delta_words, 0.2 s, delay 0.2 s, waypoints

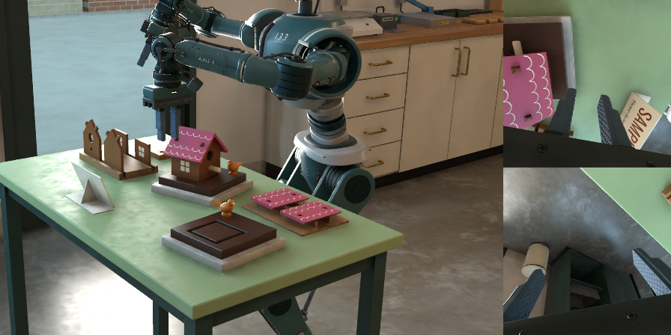R -326 437 2381, -42 91 -1, 2 0 -100, 110. L -186 504 1765, 0 100 0, -73 0 -68, 28. Base. Camera 678, 1 31 95, 100 -3 0

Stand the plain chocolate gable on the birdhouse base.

R right 1 tipaway 0 L left 60 up 20 away 80 ccw 3 tipleft 1 B500500500
